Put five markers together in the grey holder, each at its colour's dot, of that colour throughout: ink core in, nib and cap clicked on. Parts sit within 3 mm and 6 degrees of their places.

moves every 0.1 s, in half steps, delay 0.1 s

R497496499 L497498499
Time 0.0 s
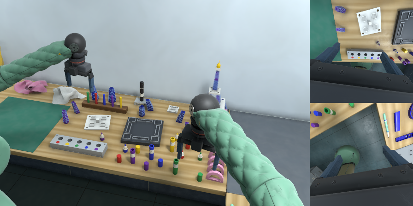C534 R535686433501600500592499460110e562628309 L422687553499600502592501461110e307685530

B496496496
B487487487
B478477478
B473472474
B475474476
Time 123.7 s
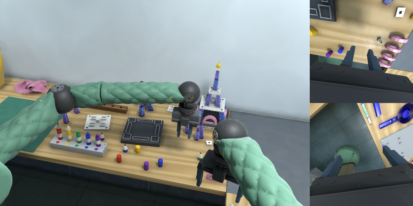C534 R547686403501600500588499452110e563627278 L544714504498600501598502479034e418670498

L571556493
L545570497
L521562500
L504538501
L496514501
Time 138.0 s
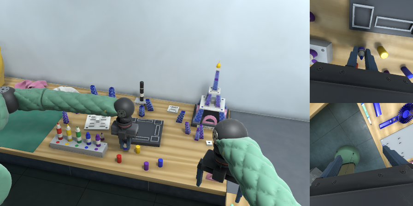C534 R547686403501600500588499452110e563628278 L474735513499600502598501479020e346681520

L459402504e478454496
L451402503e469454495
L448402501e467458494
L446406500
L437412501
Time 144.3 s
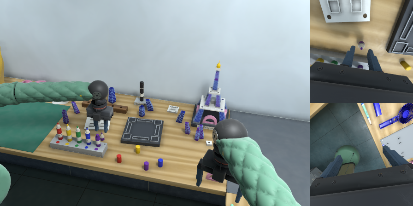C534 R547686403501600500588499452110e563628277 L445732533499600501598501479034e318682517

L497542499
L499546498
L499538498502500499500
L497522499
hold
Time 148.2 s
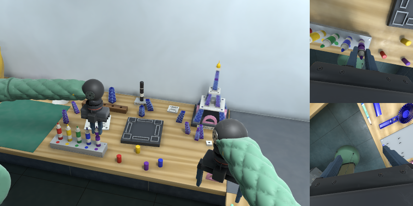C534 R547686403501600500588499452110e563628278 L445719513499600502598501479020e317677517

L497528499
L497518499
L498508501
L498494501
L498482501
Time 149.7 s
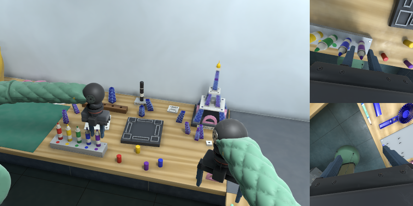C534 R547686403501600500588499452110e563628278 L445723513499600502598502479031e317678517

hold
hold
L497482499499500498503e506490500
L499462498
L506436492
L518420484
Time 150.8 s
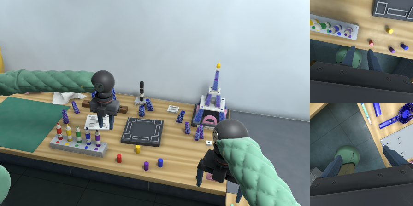C534 R547686403501600500588499452110e563628278 L461705502499600502598501479034e338668518

L539586471
L517596486e529550506
L503590497e514546504
L498568501
L497542499
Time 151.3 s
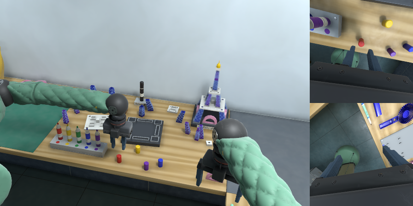C534 R547686403501600500588499452110e563628278 L469728496499600502598502479034e344678520

L497516499
L497504499
hold
hold
hold
hold
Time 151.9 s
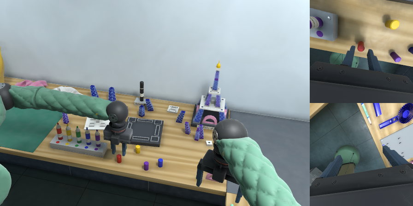C534 R547686403501600500588499452110e563628278 L469732496499600502598501479034e344680520

L498512501
L497526503
L497538503
L496542501
L497528497
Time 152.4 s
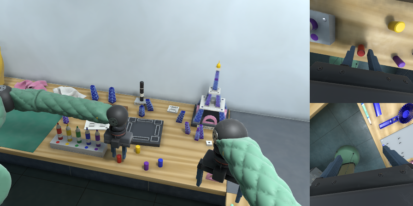C534 R547686403501600500588499452110e563628278 L469741497499600502598501479034e343684520

L497508499
hold
L497496499500500500466
hold
hold
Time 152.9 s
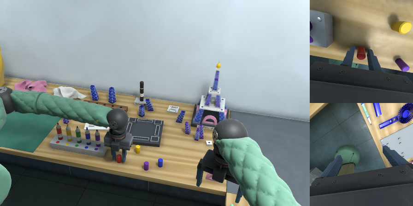C534 R547686403501600500588499452110e563628278 L469741496499600502598501479026e344685520

hold
hold
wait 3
L497486499
L497470499
L496446501
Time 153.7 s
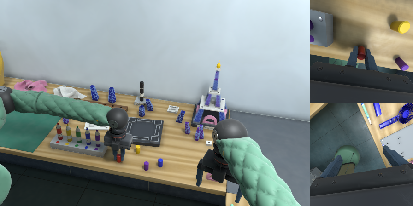C534 R547686403501600500588499452110e563628278 L469739496499600502598501479020e343684520

L494424502e506464498
L483412505e489454497
L468412510e478462496
L445426517e455476495
L425440523e435482493
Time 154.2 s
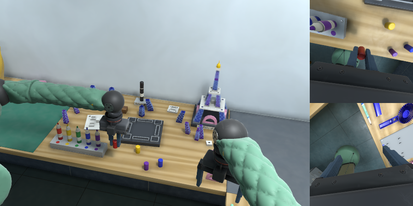C534 R547686403501600500588499452110e563628278 L462718499499600502598501479020e336673519

L416450526e424486490
L415452529
L417452528
L417450528
L417452528
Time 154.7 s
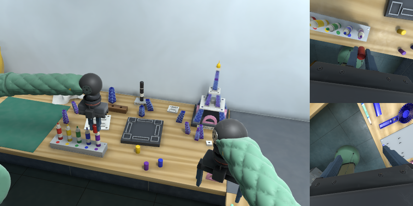C534 R547686403501600500588499452110e563628277 L438704508499600502598501479020e314670515

L415452530e428490478
L415452530
L413452529
L411464532
L411478536e428506470
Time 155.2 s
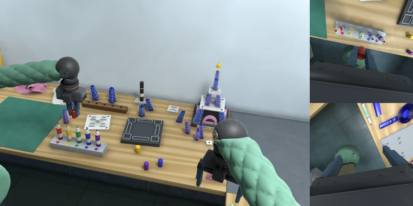C534 R547686403501600500588499452110e563628278 L417693516499600502598501479020e293668508

L411508536
L415536530
L437562520
L463568509
L484558503
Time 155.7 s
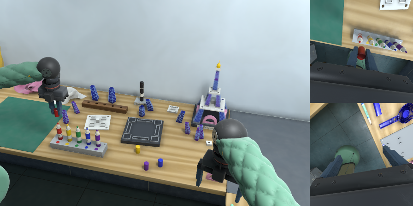C534 R547686403501600500588499452110e563628278 L400704523499600502598501479020e276675500

L496536501
L499514498
L499502498
hold
L497498499
L497500499
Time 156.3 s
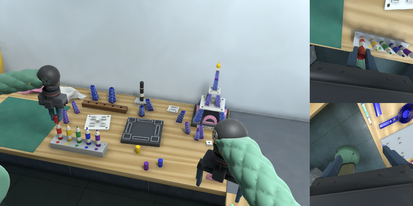C534 R547686403501600500588499452110e563628278 L399709523499600502598501479020e275677500

L500508500e505496503
L503516501e503500503
L503522501
L500528500
L497530499
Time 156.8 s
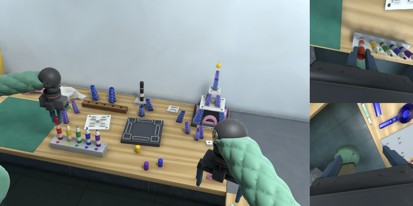C534 R547686403501600500588499452110e563628278 L400714523499600502598501479020e275678500

L499528498
L499516498
L497512499
L498498501
L498484501
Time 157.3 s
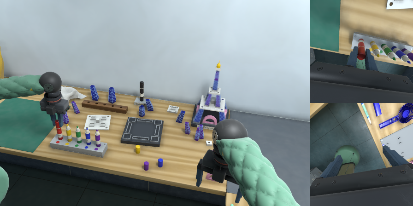C534 R547686403501600500588499452110e563628278 L400717523499600502598501479020e275679500

L497482499
hold
hold
hold
hold
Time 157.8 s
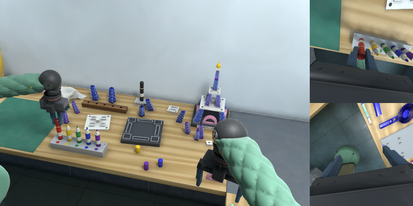C534 R547686403501600500588499452110e563628278 L400715523499600502598501479020e275679500

L497506499
L497512499500500500515
L497508499500500500511
hold
L499498498
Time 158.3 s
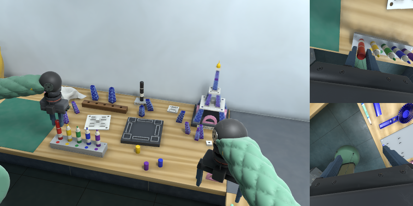C534 R547686403501600500588499452110e563628278 L400717524499600502598501479031e275679500

hold
hold
hold
L497484499500500500503
L500464500
L508436500e520476511
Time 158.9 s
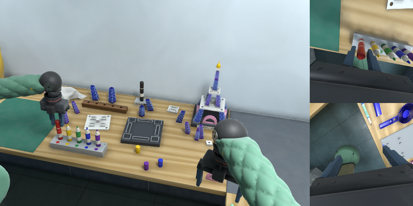C534 R547686403501600500588499452110e563628278 L400715524499600501598501479031e275678500

L520416496e530466516
L544416493e550466526
L566434490e574468536
L586466488
L598494486
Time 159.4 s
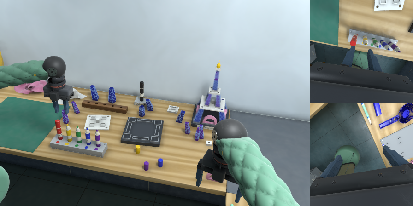C534 R547686403501600500588499452110e563628278 L411696522499600502598501479034e290670507

L598516486
L596526487e594498534
L596530485
L593528484
L593530484
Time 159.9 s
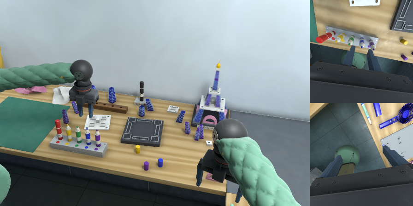C534 R547686403501600500588499452110e563628278 L438702518498600501598502479034e315669515

L594530486501500497500
L595532487e597508516
L595530487
L596526485
L594528486
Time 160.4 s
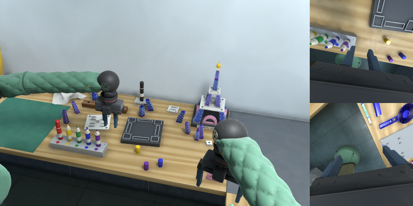C534 R547686403501600500588499452110e563628278 L465711515499600502598502479034e340671519

L592534486
L584542487
L566560490
L542570495
L516558499e527532500
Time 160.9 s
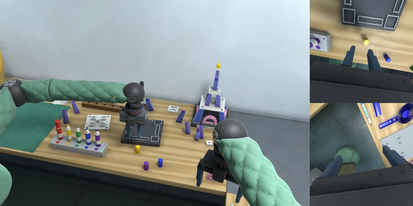C534 R547686403501600500588499452110e563628278 L487724511499600502598502479034e360678519

L502540499e515518500
L496518499e506514500
Le508510500
hold
hold
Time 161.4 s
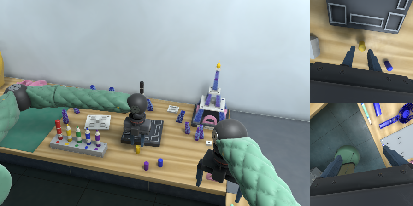C534 R547686403501600500588499452110e563628277 L488732511499600502598501479034e360680519

L499512503
L501528504
L501542502
L498542501
L497528499
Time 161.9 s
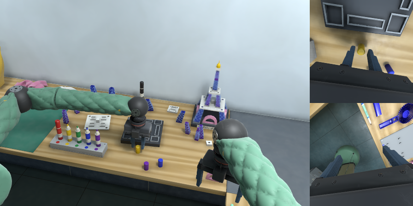C534 R547686403501600500588499452110e563628278 L489739512499600502598501479034e360684519

hold
L497496499
L497496499500500500466
L498496501
hold
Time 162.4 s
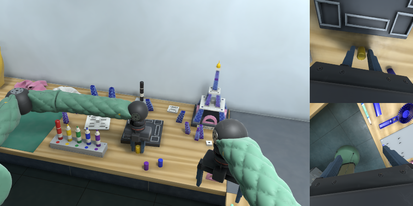C534 R547686403501600500588499452110e563628278 L489742512499600502598501479020e361685519

hold
hold
hold
L497486499
L497470499
L497444499
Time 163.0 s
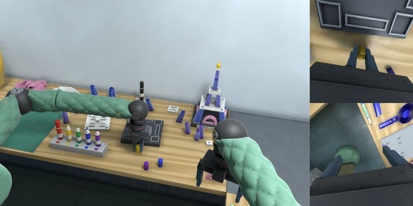C534 R547686403501600500588499452110e563628278 L489739512499600502598501479020e361683519

L495422497
L479412498
L457410503
L431428507
L413440508e431476500
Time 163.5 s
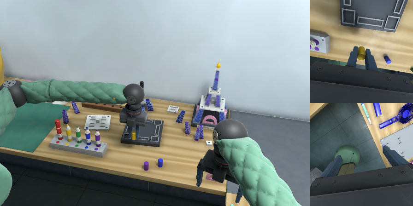C534 R547686403501600500588499452110e563628278 L480718513499600502598501479020e352674519

L406450508e424480498
L408450508e425484496
L408452508e425490494
L406452508e422488491
L404450509
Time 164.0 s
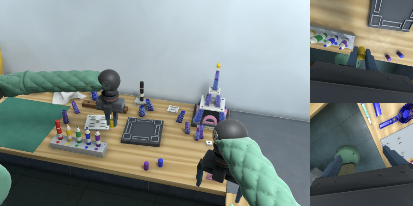C534 R547686403501600500588499452110e563628277 L453704516499600502598501479020e329669518

L407452510
L407450510
L408452508
L400460510
L398480509e416504474
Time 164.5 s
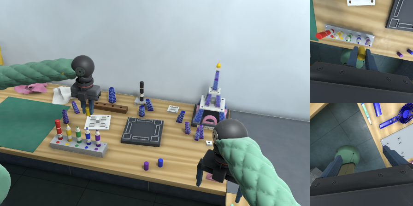C534 R547686403501600500588499452110e563628278 L431693518499600502598501479020e306667512

L400508510e416516472
L413538508e425528473
L437562505
L461570504
L484556501
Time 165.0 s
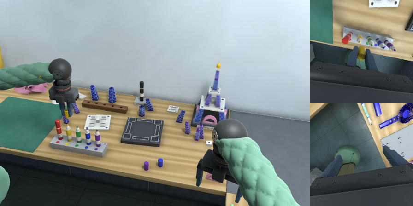C534 R547686403501600500588499452110e563628278 L411705520499600502598501479020e286674506

L494534500
L497516499
hold
hold
L500508500
L503520501
